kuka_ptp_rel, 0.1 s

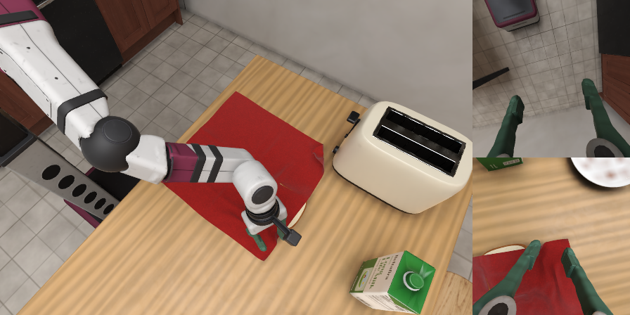R joints -25 68 59 60 -53 -88, 93 -752 70, -11 -35 -93, -88 47 -8, 38. L joints 54 7 64 12 -115 14, 562 212 187, 0 0 -100, 0 100 0, 100. Torso joints 780. Camera -46 -757 730, 36 27 -89, 58 -82 -1

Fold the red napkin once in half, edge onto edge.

R: PTP_REL {A1 0.59, A2 -0.64, A3 -2.36, A4 1.47, A5 1.15, A6 -6.68}
